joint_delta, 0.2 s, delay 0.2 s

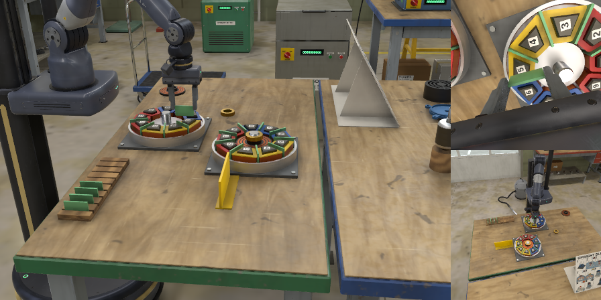R joints 19 41 93 -1 46 71, 475 -146 111, 0 -1 -100, -100 -1 0, 57. Torso joints 590. Base. Camera 813 -1547 641, -14 89 -43, 99 14 -3

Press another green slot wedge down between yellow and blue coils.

R459517489504492537492 B500500500
